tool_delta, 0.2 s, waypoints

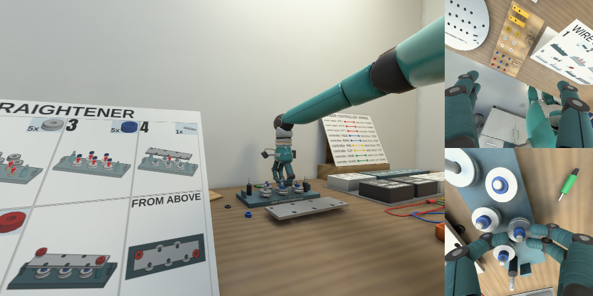R 233 162 563, 1 100 1, -3 -1 100, 27, tips 0 -24 129, 12 24 130, -12 18 130. L -464 -176 8, 0 100 0, 75 0 66, 126, tips 0 75 145, 12 -74 147, -12 -74 147. Base. Head -41 2. Camera 201, 0 4 100, 100 0 0

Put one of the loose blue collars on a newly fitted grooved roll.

R499500499500500500501t500501500i500499500m500501500 L500500500 B500500500 E501500
